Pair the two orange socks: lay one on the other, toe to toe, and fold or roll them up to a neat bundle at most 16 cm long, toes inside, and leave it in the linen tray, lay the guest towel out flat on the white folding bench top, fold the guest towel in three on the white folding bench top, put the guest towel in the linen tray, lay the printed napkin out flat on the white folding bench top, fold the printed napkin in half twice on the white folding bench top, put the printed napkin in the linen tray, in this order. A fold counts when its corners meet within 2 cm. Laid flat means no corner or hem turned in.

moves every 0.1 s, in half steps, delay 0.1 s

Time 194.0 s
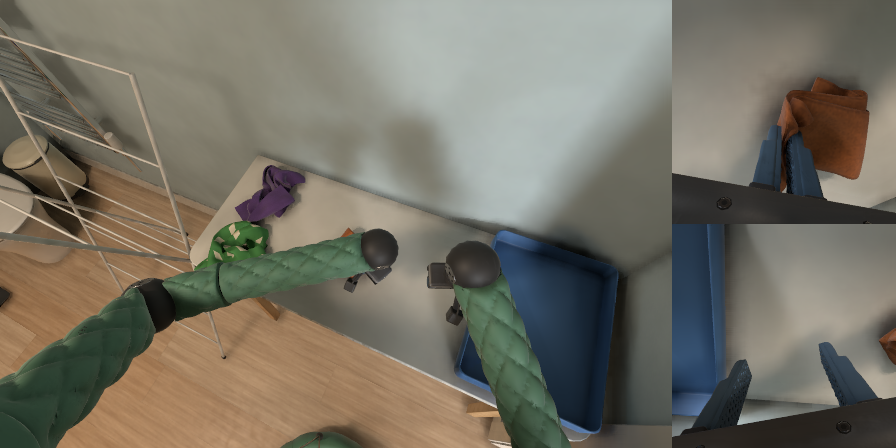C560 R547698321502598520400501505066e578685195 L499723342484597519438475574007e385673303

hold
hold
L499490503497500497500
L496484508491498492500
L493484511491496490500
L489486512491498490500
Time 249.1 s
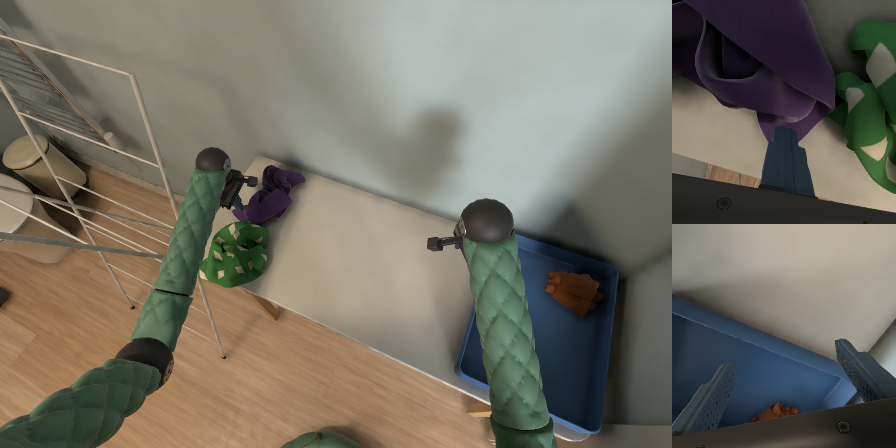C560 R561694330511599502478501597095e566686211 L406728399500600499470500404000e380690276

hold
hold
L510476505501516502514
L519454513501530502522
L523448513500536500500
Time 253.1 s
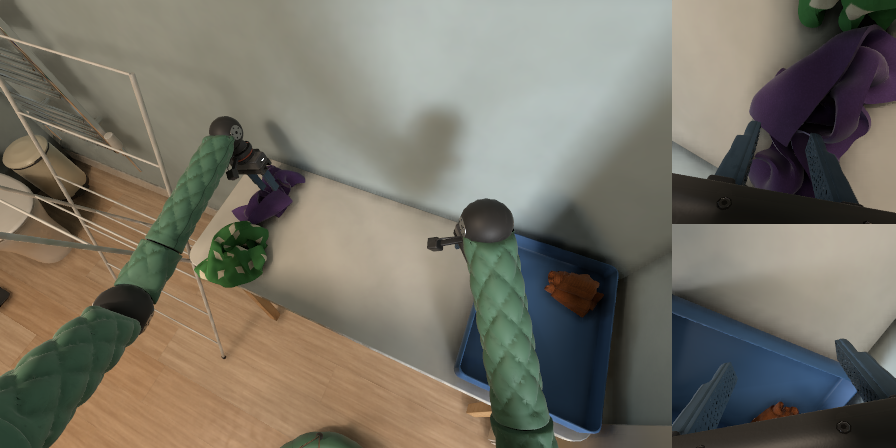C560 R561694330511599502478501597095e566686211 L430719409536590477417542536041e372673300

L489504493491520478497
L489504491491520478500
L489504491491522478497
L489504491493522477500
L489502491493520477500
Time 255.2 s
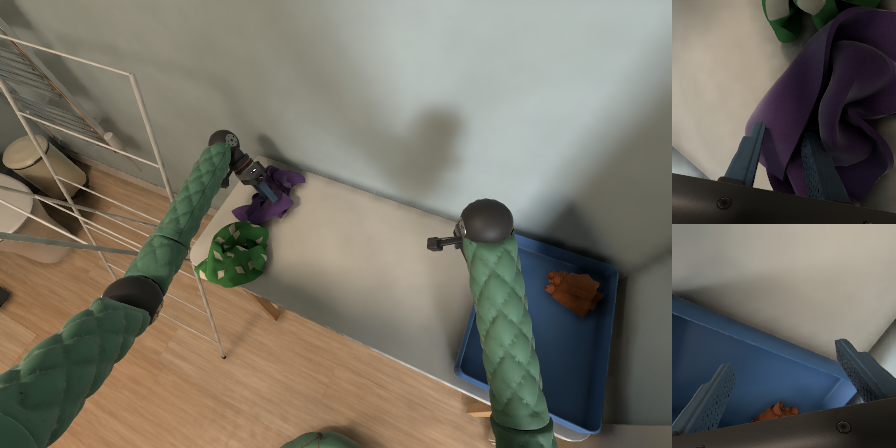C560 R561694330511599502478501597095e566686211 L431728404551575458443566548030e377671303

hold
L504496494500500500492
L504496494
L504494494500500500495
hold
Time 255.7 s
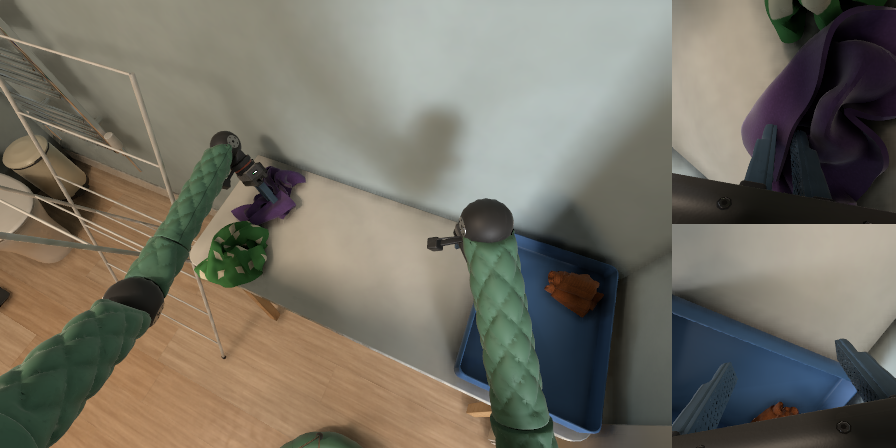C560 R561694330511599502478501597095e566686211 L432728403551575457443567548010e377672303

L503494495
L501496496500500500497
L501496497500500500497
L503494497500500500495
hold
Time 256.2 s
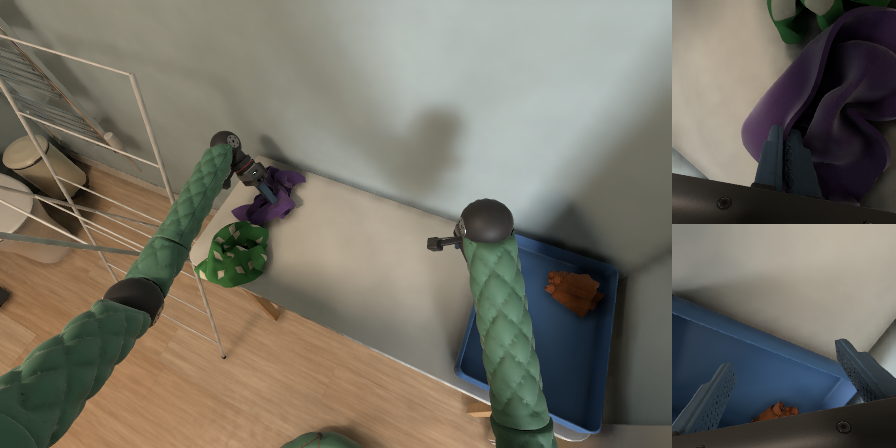C560 R561694330511599502478501597095e566686211 L432728403551575457443567548003e377672303

hold
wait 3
L504478494503498503500
L506460494506496506500
L507450496506496506500
L506450500504498507500
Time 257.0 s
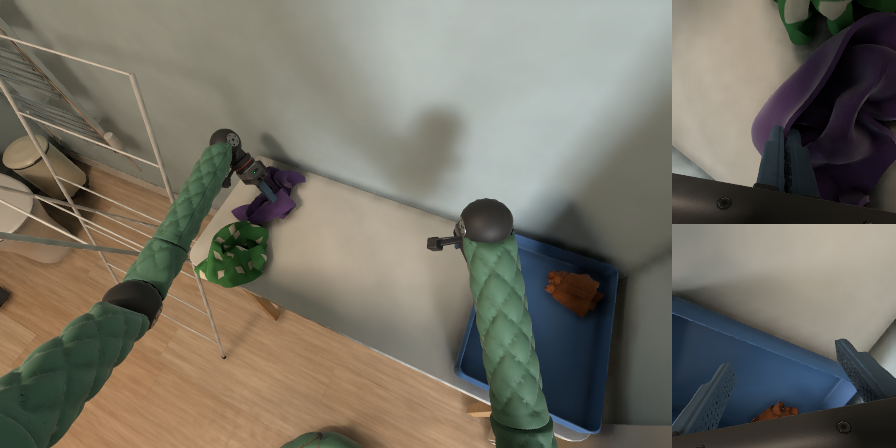C560 R561694330510599502478501597095e566686211 L433723402549577460440563549003e375673301

L504452499504498507500
L503452495504496507500e485486511
L503454495506496506500e473480513
L503456497506496504500
L503470497503498503500
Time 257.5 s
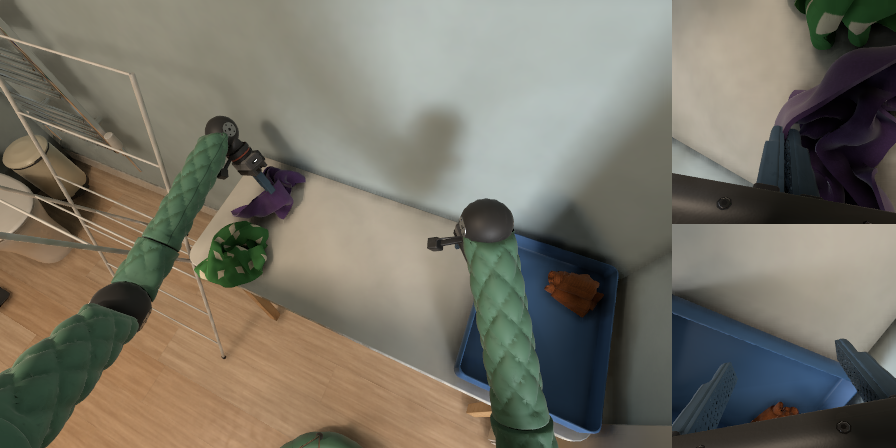C560 R561694330510599502478501597095e566686211 L434711402545582466435557550003e368671301

hold
L503496497
hold
hold
hold
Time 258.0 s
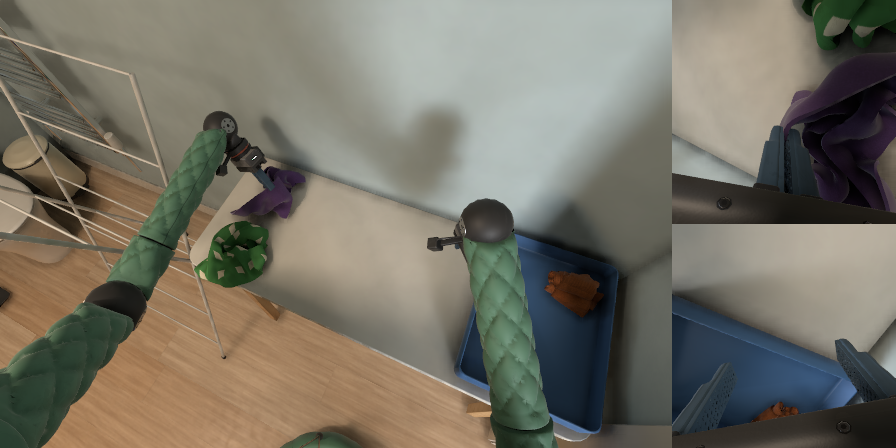C560 R561694330510599502478501597095e566686211 L434709402545583466434556550003e368671301

L510466497506498500500
L520436498513496500500e483484512
L528420495516496499500e470476516
L529422493516496499500
L531424492516496499500
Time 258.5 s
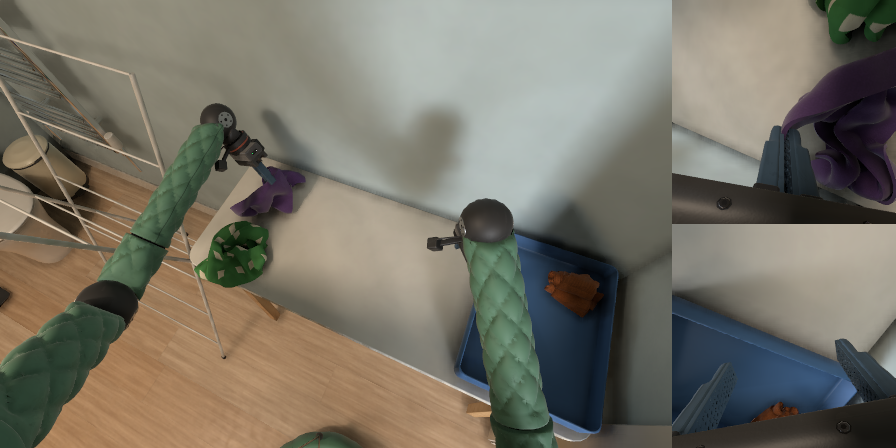C560 R561694330511599502478501597095e566687211 L438697402546585475433552553003e362669301

L532426494516496499500
L529426493514498498500
L530424490514498498500
L532424488516496499500
L533428485516496499500
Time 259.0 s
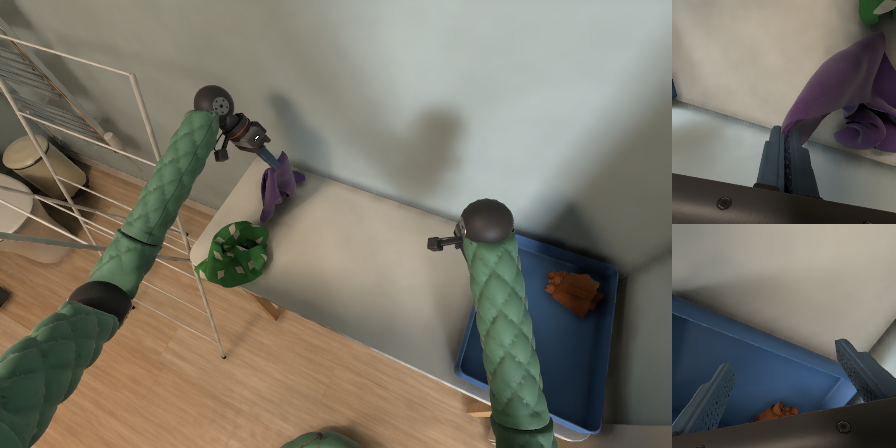C560 R561694330510599502478501597095e566686211 L447678400548587489432545558003e361668301

L534426482514496498500
L536422482513498494500
L534422482513498494500
L533422485513498494500
L533422485513498496500
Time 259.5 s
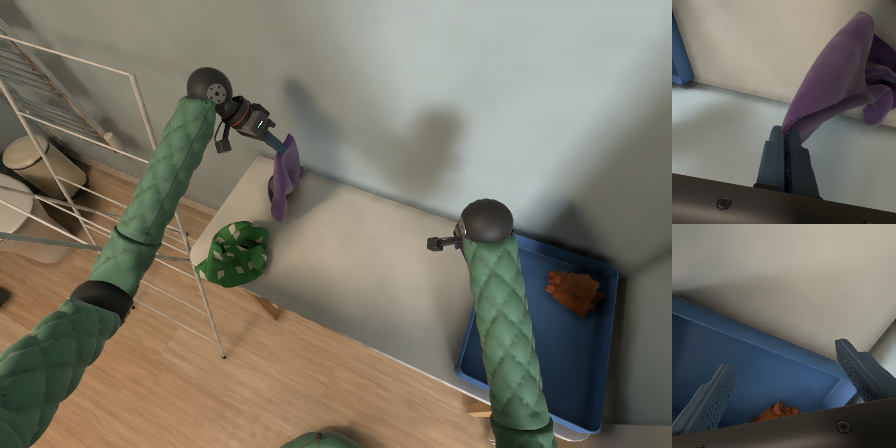C560 R561694330511599502478501597095e566686211 L455659397551586501431540561003e363667303

L533424485513496496500
L534422481513496494500
L535422478513498494500
L532426477513498494500
L534428476513498494500e533496519
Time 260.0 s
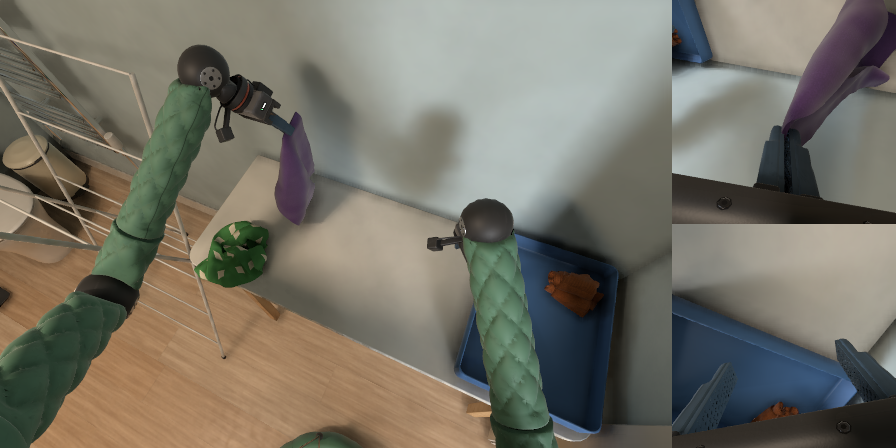C560 R561694330511599502478501597095e566686211 L464639393555583513431536564003e367665307

L538434475513498494500
L541442476513498496500
L540448474511498496500
L543452471509500495500
L547452470506500494500
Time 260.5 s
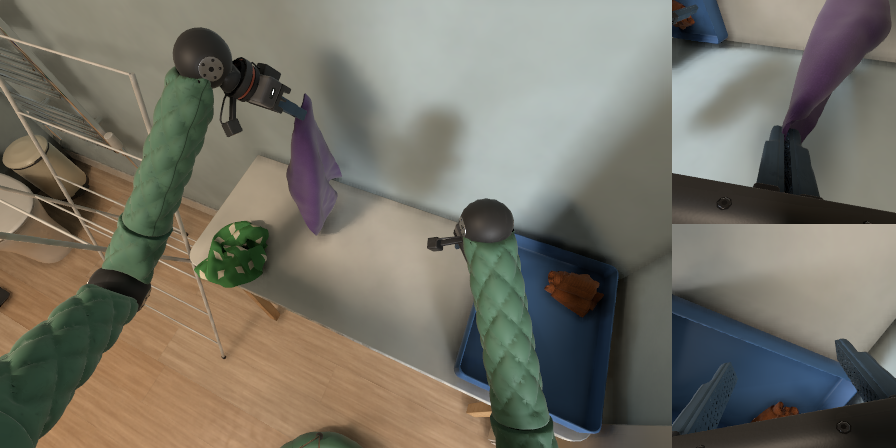C560 R561694330511599502478501597095e566687211 L474624387558578523432532566003e374664310

L547452470507500496500
L551452464507500496500
L554454459507500496500
L554460459507500496500e552498510
L555462457507502496500
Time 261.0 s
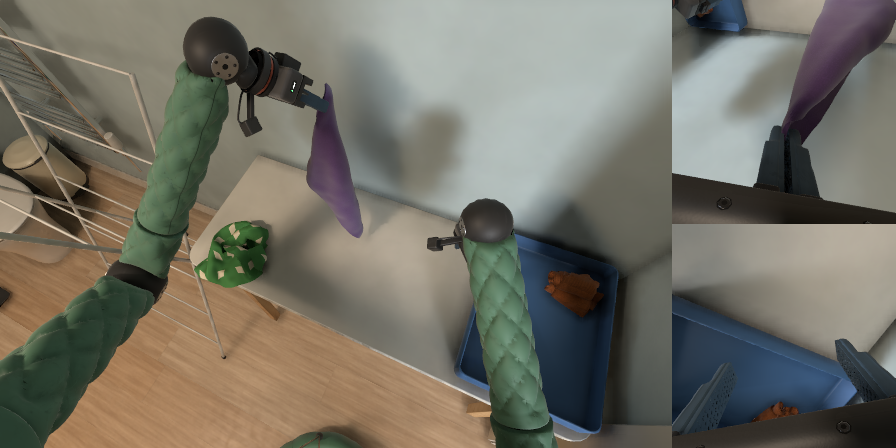C560 R561694330511599502478501597095e566687211 L487613378561574527433531567003e385663314

L557466456507502496500
L551466458507500496500
L531478473506500498500
L511490488
hold
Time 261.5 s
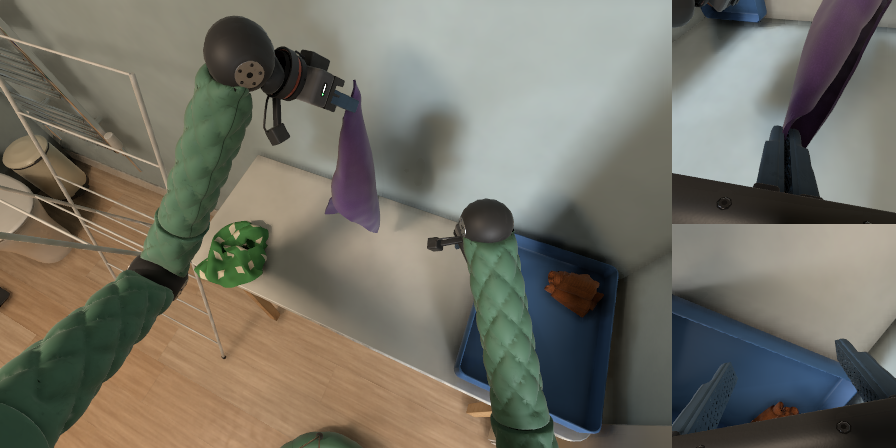C560 R561694330510599502478501597095e565686211 L499606370563571531434529569003e392663315

hold
hold
hold
L503496495
hold
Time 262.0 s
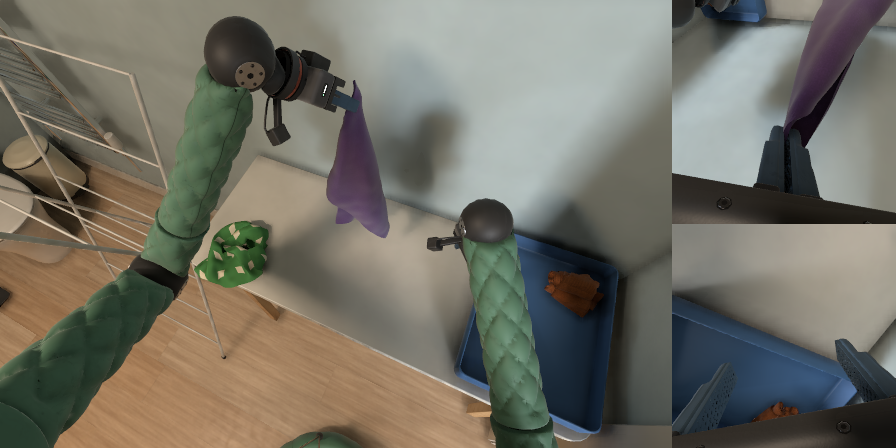C560 R561694330511599502478501597095e565686211 L499606370564571531434529569003e392663315

hold
hold
hold
hold
hold
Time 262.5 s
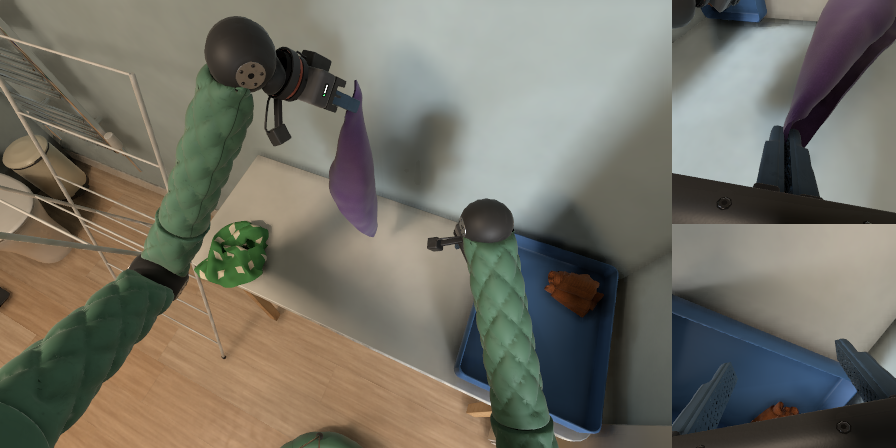C560 R561694330511599502478501597095e565686211 L499606370564571531434529569003e392663315

hold
hold
hold
hold
hold
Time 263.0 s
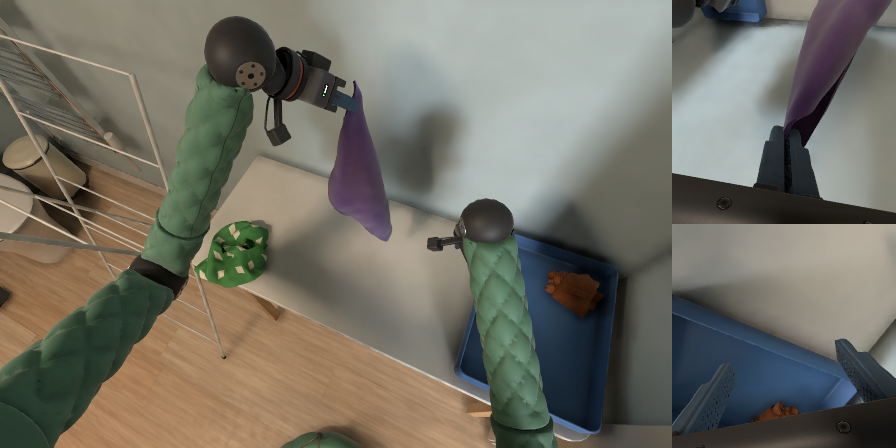C560 R561694330510599502478501597095e565686211 L499606370564571531434529569003e392663315

hold
hold
hold
hold
hold
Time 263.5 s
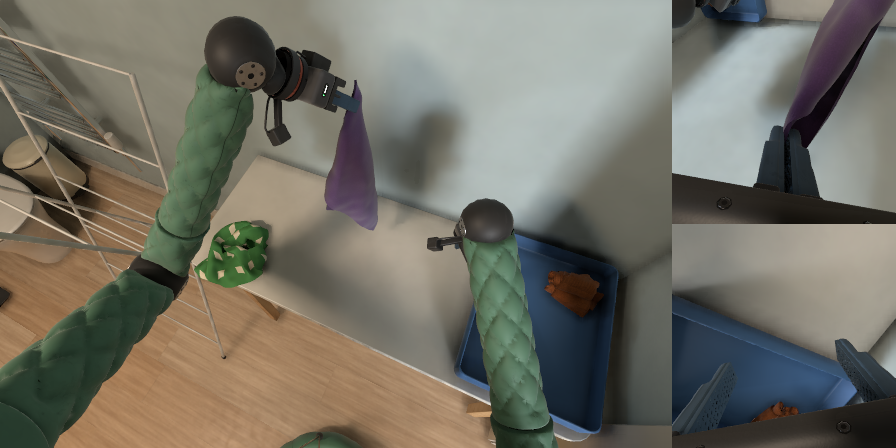C560 R561694330511599502478501597095e565686211 L499606370564571531434529569003e392663315

hold
hold
hold
hold
hold
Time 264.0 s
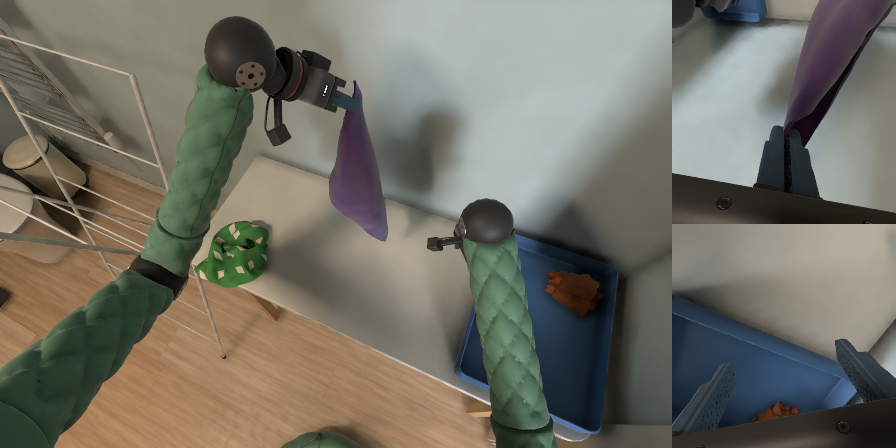C560 R561694330511599502478501597095e565686211 L499606370564571531434529569003e392663315

hold
hold
hold
hold
hold
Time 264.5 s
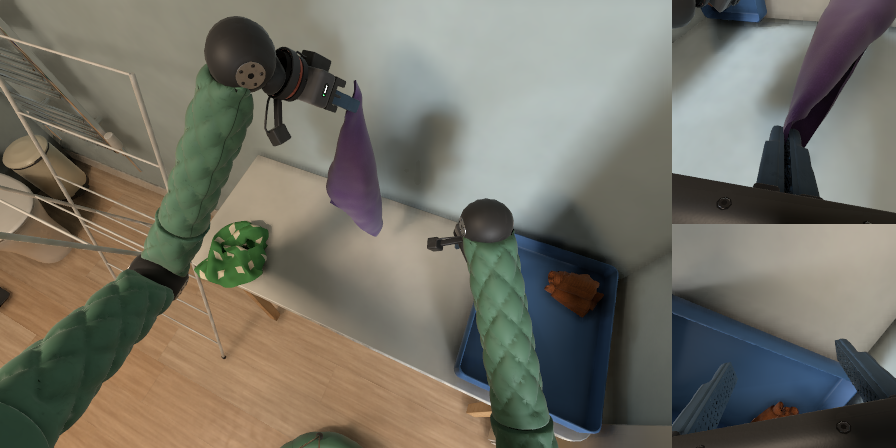C560 R561694330511599502478501597095e565686211 L499606370564571531434529569003e392663315

hold
hold
hold
hold
hold
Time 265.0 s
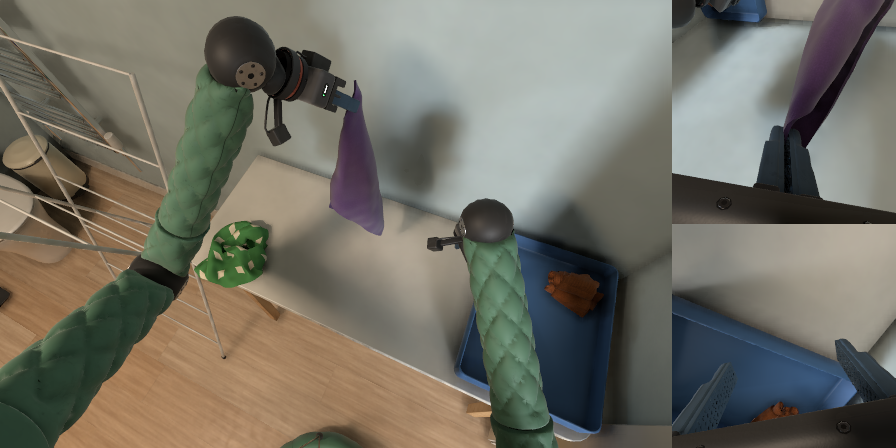C560 R561694330511599502478501597095e565686211 L499606370564571531434529569003e392663315

hold
hold
hold
hold
hold
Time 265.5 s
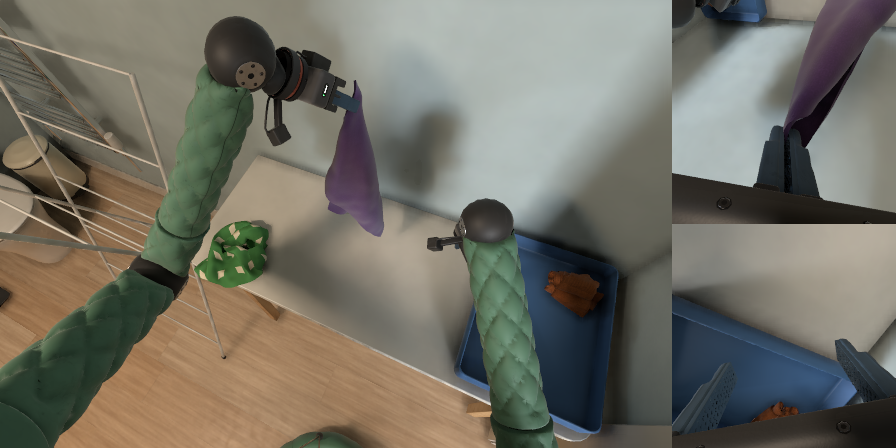C560 R561694330511599502478501597095e565686211 L499606370564571531434529569003e392663315

hold
hold
hold
hold
hold
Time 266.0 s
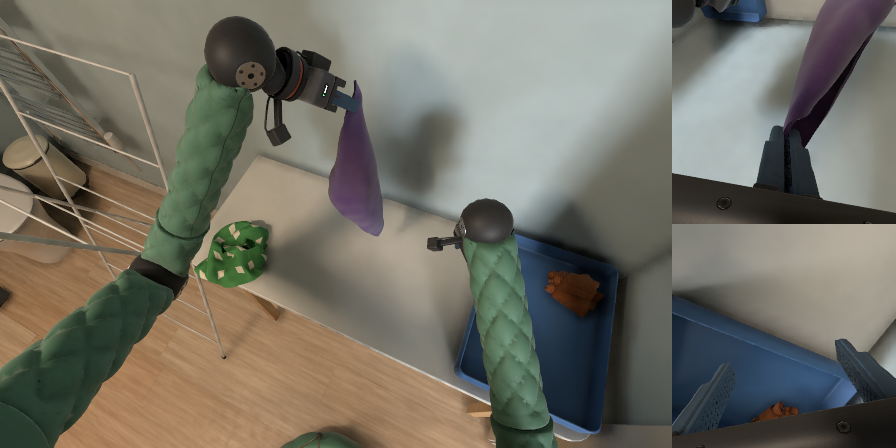C560 R561694330511599502478501597095e565686211 L499606370564571531434529569003e392663315

hold
hold
hold
hold
hold
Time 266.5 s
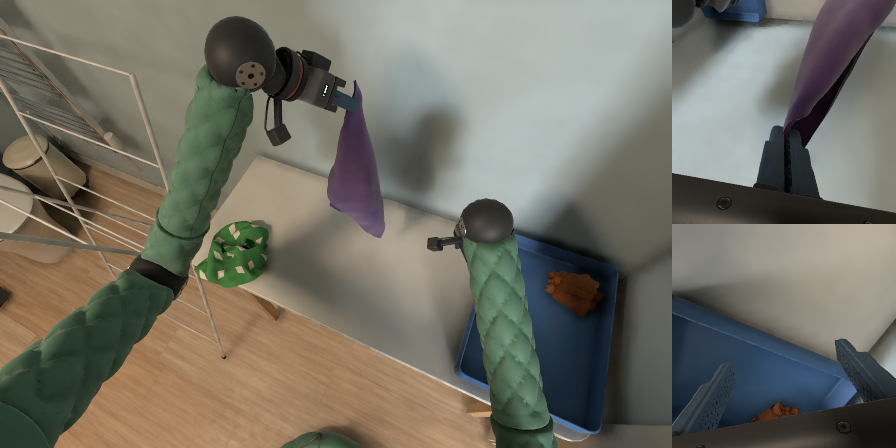C560 R561694330511599502478501597095e565686211 L499606370564571531434529569003e392663315

hold
hold
hold
hold
hold
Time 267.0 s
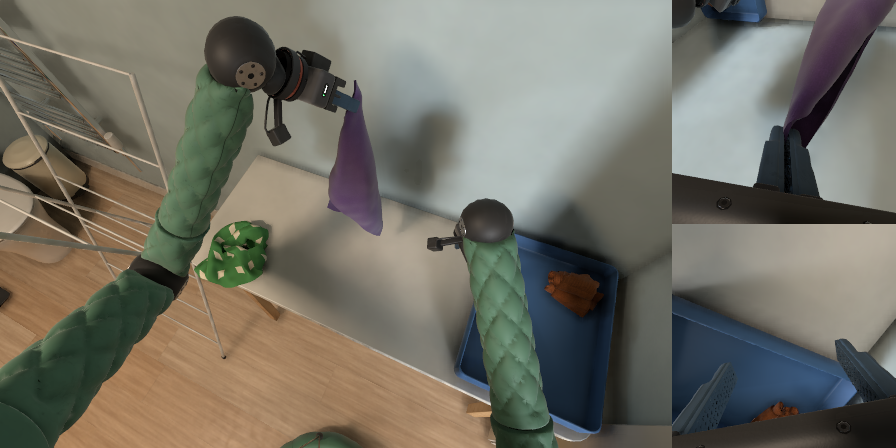C560 R561694330511599502478501597095e565686211 L499606370564571531434529569003e392663315

hold
hold
hold
hold
hold
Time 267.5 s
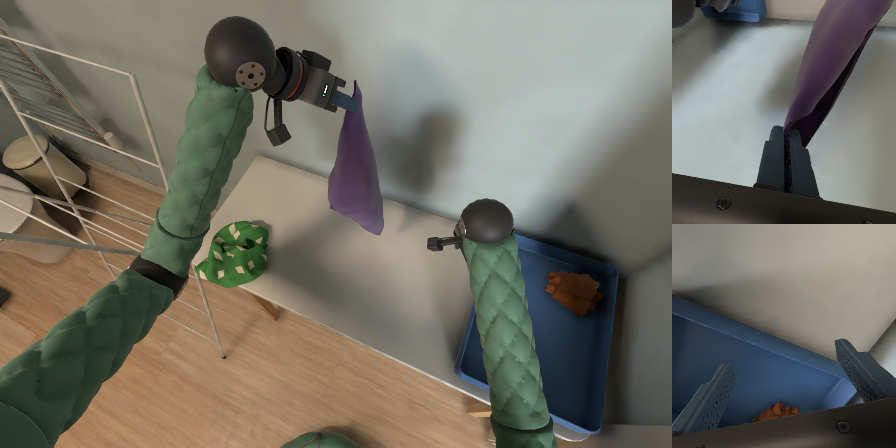C560 R561694330511599502478501597095e565686211 L499606370564571531434529569003e392663315

hold
hold
hold
hold
hold
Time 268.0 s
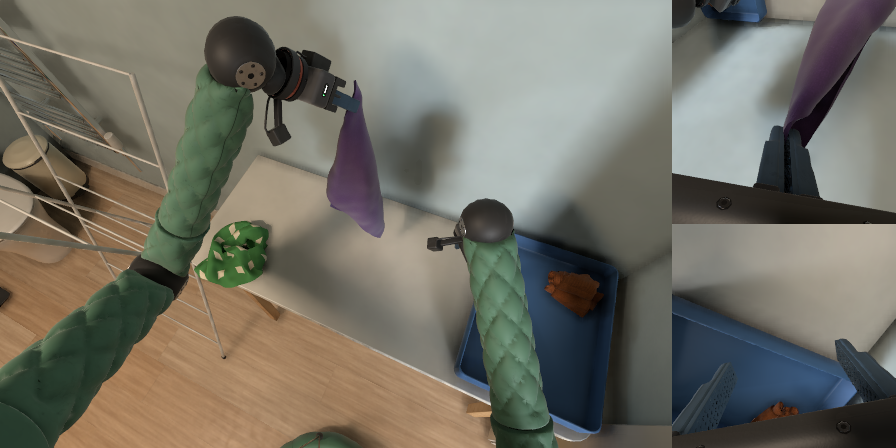C560 R561694330511599502478501597095e565686211 L499606370564571531434529569003e392663315

hold
hold
hold
hold
hold
